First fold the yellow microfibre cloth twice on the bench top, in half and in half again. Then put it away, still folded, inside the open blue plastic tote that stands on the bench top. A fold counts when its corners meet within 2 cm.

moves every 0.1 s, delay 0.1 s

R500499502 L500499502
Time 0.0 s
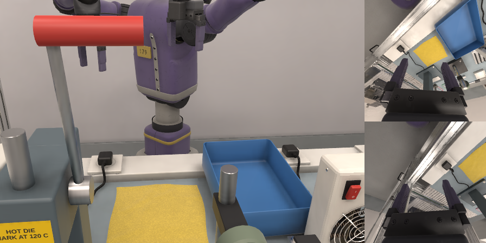C523 R441553460500600500578500438068e414513509 L502534436500600500578500438068e547499467

L500500501
L499501498497499502500
R500500502 L498502491494497505500
L497503484491496509500
L495503477488495512500
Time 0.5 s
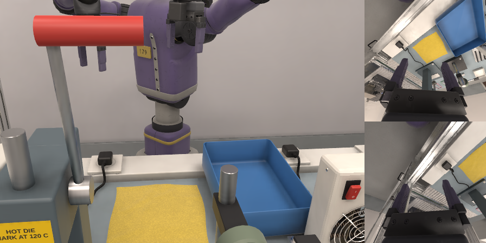C523 R441553460500600500578500438068e414513509 L501535431493599492580501440068e549501467

L493502471484494515500
L491500465480493519500
L488496460477493523500
L485490458475493526500
L483483459473494529500
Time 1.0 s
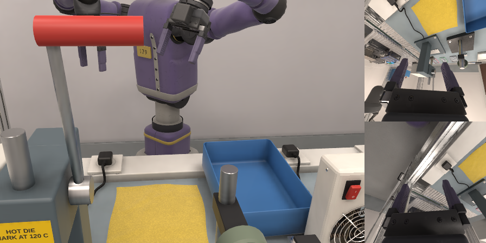C523 R441553460500600500578500438068e414513509 L495534410460580456585513448068e555515464

L479475462470497532500
L476465469467499534500
L474455480465502536500e493543491
L473450493463506535500e486546489
L474452501462507528500e483537489
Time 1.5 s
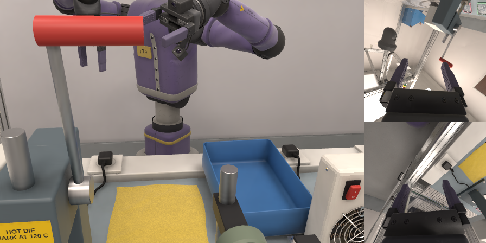C523 R441553460500600500578500438068e414513509 L481514395429506430569529434068e554538460

L476462506462506518500e480525488
L472470514462507509500e479515487
L464479526462511502500
L453490539461517496500e476505486
L446503551461522490500e474500485
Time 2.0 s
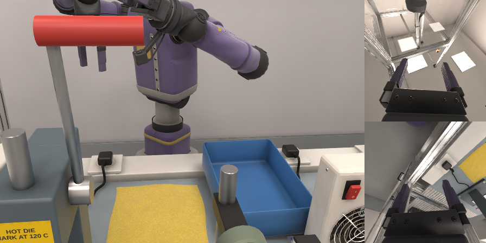C523 R441553460500600500578500438068e414513509 L463500404420453461551484415068e542546453

L442519560461525482500e475495486
L444536563462527476500e473492486
L452552561464527470500e473489487
L464566552466525463500e475486489
L478575539467522459500e476483490
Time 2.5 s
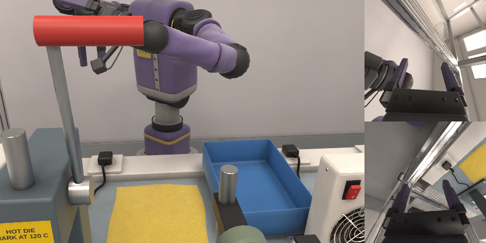C523 R441553460500600500578500438068e414513509 L436523435404494529487421440068e529541447

L493577522469518457500
L508573505470513455500
L520563490471508455500
L529549478473503458500
L535536470475499461500
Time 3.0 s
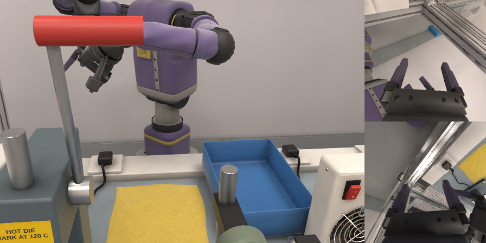C523 R441553460500600500578500438068e414513509 L441559435443578526418443491068e520531444

L537522467476496465500e486481499
L535510468478495469500e487481501
L532502471481494474500e488484501
L528497476484493480500
L522494482488494485500
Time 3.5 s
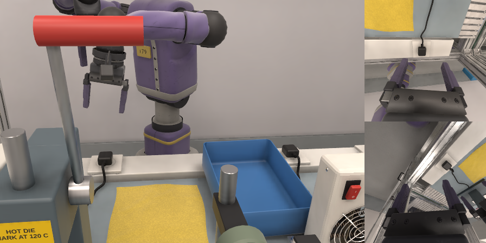C523 R441553460500600500578500438068e414513509 L459565417491599487401490494068e516522444

L515494489492496489500
L507496496495499494500
hold
L499499502500500500500
hold
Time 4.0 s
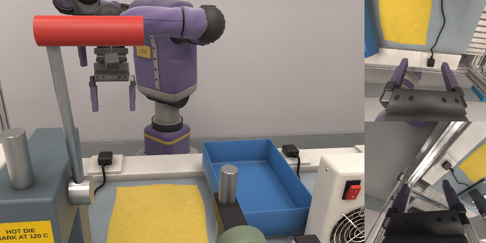C523 R441553460500600500578500438068e414513509 L464564413502598479400500491068e515521445

hold
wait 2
L501499504
L501498505
hold
L500499502
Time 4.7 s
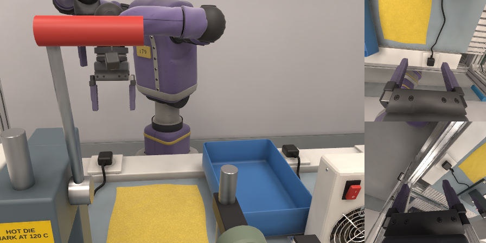C523 R441553460500600500578500438068e414513509 L464564414502598480400500491068e515521445

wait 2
R500501502 L500501502
R500506502e500512497 L500506502e496511499
R500512502e499521496 L500512502e496521497
R499518502e498525496 L500519502e497526497
R499523502e498527496 L500523501e497528497
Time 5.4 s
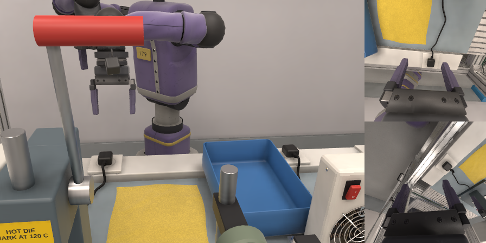C523 R441557460500600500578500438068e413520509 L463568414502598480400500491068e515528444

R500525502e498529496 L500524502e497529497
R500524502e498528495 L500523502e497529496
R500519502e499523496 L500519502e497525497
R500518502e499522496 L500518502e497523497
R500519502e499524496 L500519502e496524497
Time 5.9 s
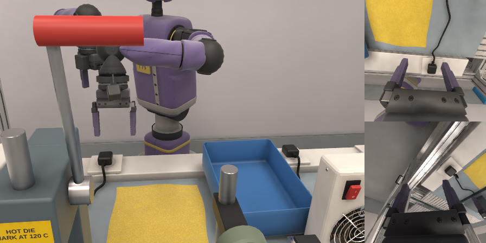C523 R441570460500600500578500438068e411534507 L463581414502598480400500491068e515543442

R500520502e499524496 L500519502e496525497
R500521502e498525496 L500520502e497527497
R500518502e499523496 L500518502e497524497
R500519502e499524496 L500519502e497525497
R500520502e498526495 L501521502e496527496
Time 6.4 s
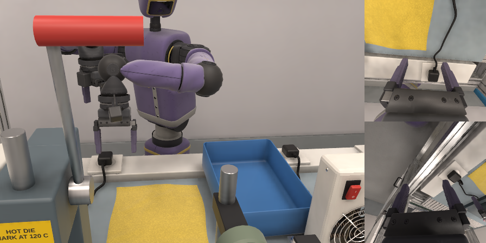C523 R441581460500600500578500438068e410546506 L463592414502598480400500491068e515556441

R500520502e498526495 L501520502e496528496
R500518502e499524495 L500517502e496527496
R501512502e499520496 L500512502e495523497
R501505502e500512497 Le496515498
hold
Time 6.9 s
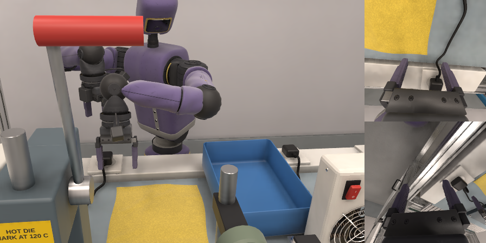C523 R441590460500600500578500438068e409557504 L463601414502598479400500491068e515568439

hold
R500500502
hold
L500500501500500500460
L500505499500500500460
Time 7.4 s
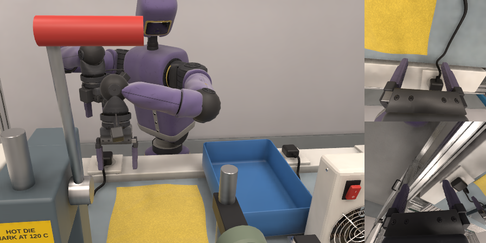C523 R441590460500600500578500438068e409557504 L463601414502598480400500491065e515569439

R500500502 L499514496500500500461
L498519495
L498519496499500500500
L499518499
L500515501
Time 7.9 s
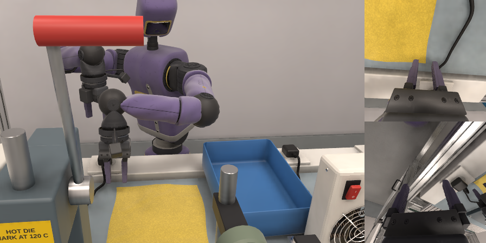C523 R441590461500600500578500438068e409557504 L463611411502598479400500491026e514573439

L500512502
L500509502
L500505502
L500503501
L500503501
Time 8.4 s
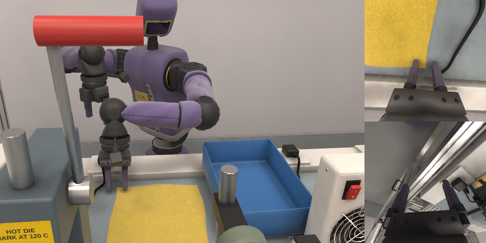C523 R441590461500600500578500438068e409557504 L463614411502598479400500491026e515574439

hold
L500503501500500500474
hold
L500503501500500501500
hold
hold
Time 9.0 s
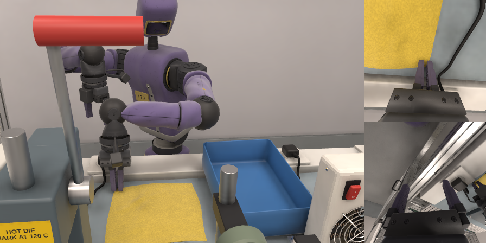C523 R441590461500600500578500438068e409557504 L463614411502598479400500491001e515574439

hold
hold
L496499500
L489492498
L495480497
L511469500
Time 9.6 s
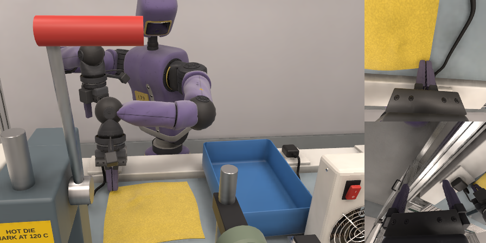C523 R441591460500600500578500438068e409557504 L460611410502598480400500491001e512572439

L525467502
L532471502
L534479501499500497500
L534485502497499492500
L531492504496499490500e514492504
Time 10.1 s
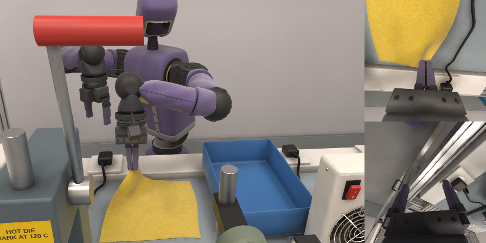C523 R441590461500600500578500438068e409557504 L477597410506597477401504491001e524567441

L527499505496499490500e513494504
L522503505496499492500
L516504505497499494500
L509503504
L504501503500500498500
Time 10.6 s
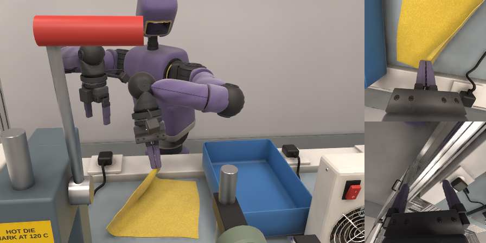C523 R441590461500600500578500438068e409557504 L487598411518594471402516489001e530566443

hold
hold
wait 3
L500499500
hold
hold
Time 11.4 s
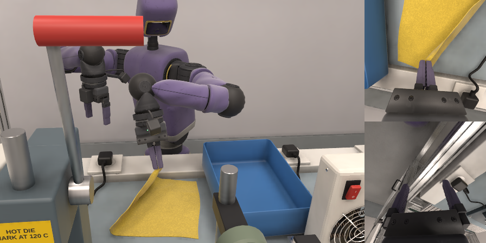C523 R441590461500600500578500438068e409557504 L487598411519594471402517489001e530566443

hold
hold
hold
hold
hold
L511497505500502499500
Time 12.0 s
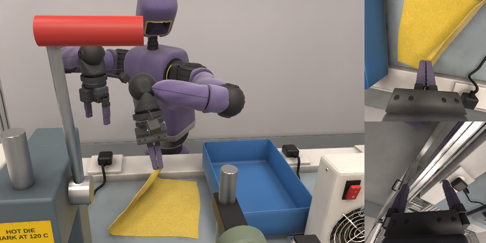C523 R441590461500600500578500438068e409557504 L487598411519594471402517489001e530566443

L522496508500505498500
L528502509500506497500
L528510510500505496500
L524515511500504497500
L519516510500504498500
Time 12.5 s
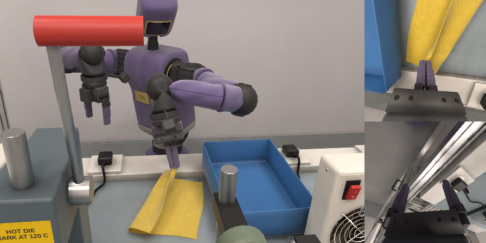C523 R441590461500600500578500438068e409557504 L500601414521593469402521497001e543568449

L514515508
L509512507501501499500
L505506504
hold
L500499502
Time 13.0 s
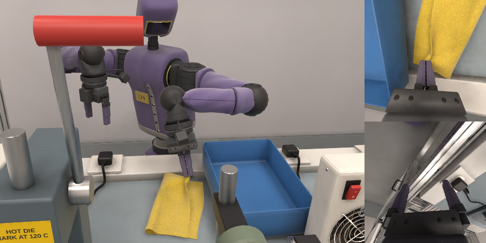C523 R441590461500600500578500438068e409557504 L506607417521593469403523501001e547569453

hold
hold
hold
L503496501501496495500
L506494501502491491500
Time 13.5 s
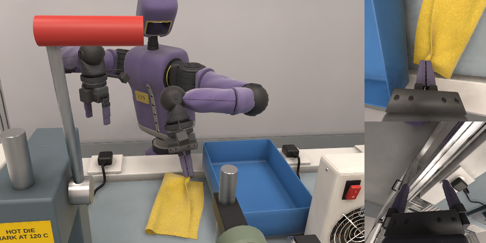C523 R441590461500600500578500438068e409557504 L506607417525592470403526499001e546569452

L508496502503490490500
L509499503504490490500
L511504505504490491500
L511508506504492493500e495498496
L508510505502495495500
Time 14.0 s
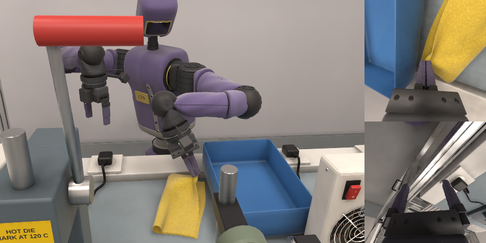C523 R441590460500600500578500438068e409557504 L511608418544588483411542484001e542569449

L504509504500497497500
L502505503
hold
hold
hold
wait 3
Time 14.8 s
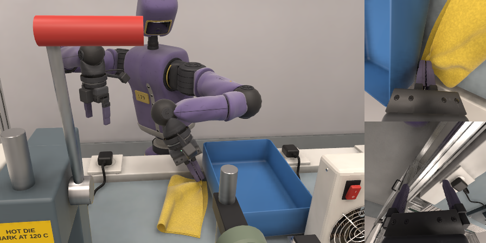C523 R441590461500600500578500438068e409557504 L513611419547587485412544482001e542569449

L500502501
L500505501
L499506501
L498504501
L495502501500500502500
L490502500500501504500
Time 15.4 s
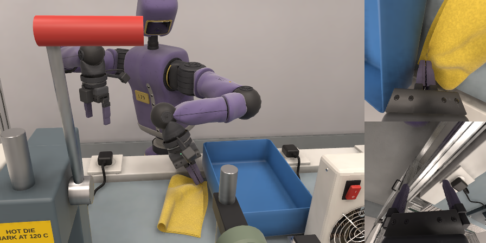C523 R441590461500600500578500438068e409557504 L512613419547587485412544482001e541570448

L487501498499502505500
L486501497499503506500
L486502497499503506500
L487501498499503505500
L492498500499503503500
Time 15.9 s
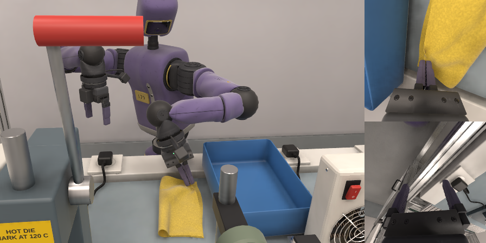C523 R441590461500600500578500438068e409557504 L505613417538591482408535485001e539570447

L497495501
L502491502
L506489504
L508494506500501500500
L507500506
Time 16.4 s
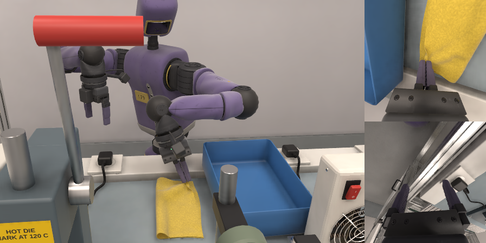C523 R441590461500600500578500438068e409557504 L505610418535591480407533487001e541569448

L504502504500500500500
hold
hold
hold
L501499501500500500513
hold
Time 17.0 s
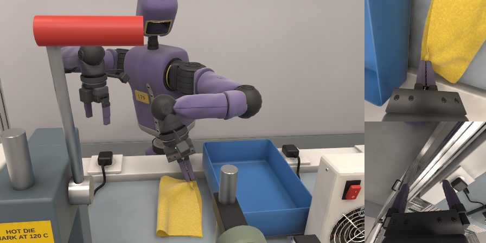C523 R441590461500600500578500438068e409557504 L507611418535592480407533487001e542569449

hold
hold
hold
L502501502500500498500
L505502502500499496500
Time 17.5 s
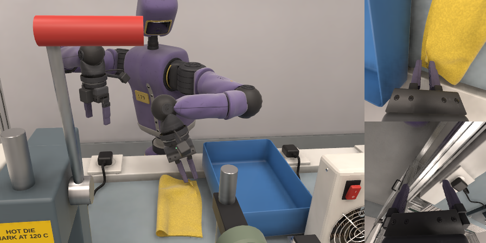C523 R441590461500600500578500438068e409557504 L507611418536591481407534487014e542569449

L507502502500498495500
L509501503501497495500
L509501503501497495500
L505494501500499497500
L498483499499504502500
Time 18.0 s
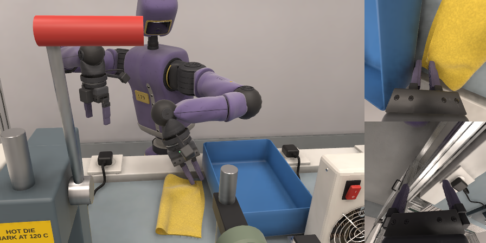C523 R441590461500600500578500438068e409557504 L511612419544588483411542484014e542570449

L493477496498511507500
L492478492497518511500
L491482489496522513500
L491486489497524513500
L491490489498525511500
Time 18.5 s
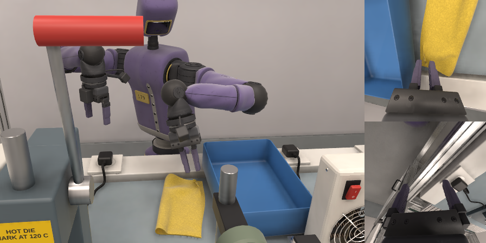C523 R441590461500600500578500438068e409557504 L507601414517593468404523515014e548568453

L491494489500526509500
L492497489502527507500
L493499489503527505500
L493500489503527503500
L494500490503528502500
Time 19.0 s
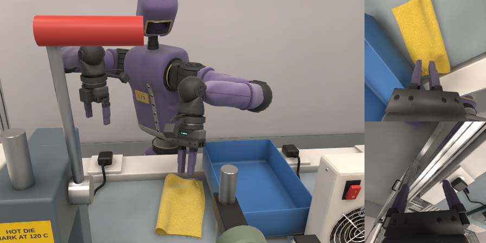C523 R441590461500600500578500438068e409557504 L502600407490595471422510561014e550568455

L495500490503528501500
L495500490504527500500
L496500491504527499500
L497500491504528499500e483496487
L497500491504527499500
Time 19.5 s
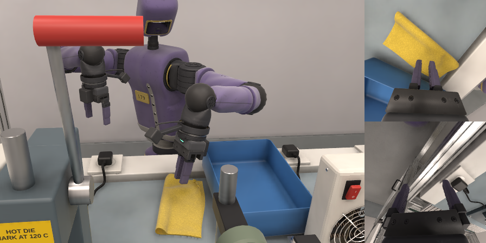C523 R441590460500600500578500438068e409557504 L500600400479597488464503593014e544567450

L498500491504526498500
L498500494502520498500
L499499499500509499500
L500499502500502499500
hold
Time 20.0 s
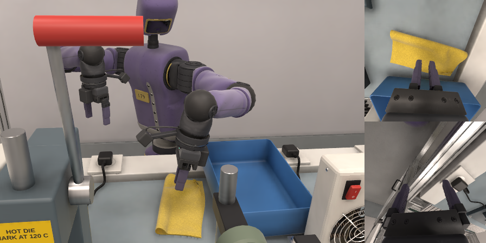C523 R441590461500600500578500438068e409557504 L499601397479598498491500600014e537566446

hold
L501499509499489497486
L502500516498478495500
L503500519498474495500
L503500519499473495500
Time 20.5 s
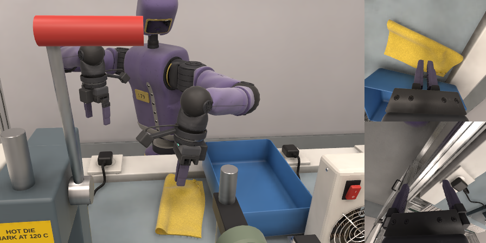C523 R441590461500600500578500438068e409557504 L500601402486599492466503594000e542567449

L503500518499473495500
L503500517499473495500
L503500516499473495500
L504501516499473495500
L503502515500473495500
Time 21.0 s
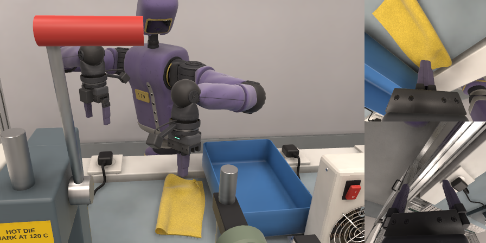C523 R441590461500600500578500438068e409557504 L502602411502599486424511565000e545567451

L503503514500473495500
L503504514499473495500
L504505514499473496500
L504507514499473496500
L504509513499474496500
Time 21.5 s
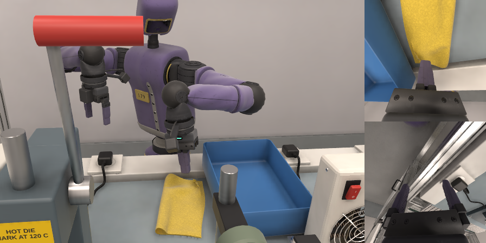C523 R441590461500600500578500438068e409557504 L504605417517598489404519519000e544568450

L503512513500477496500
L503514512501481497500
L502513509502488499500
L501511505502495500500
L501509503
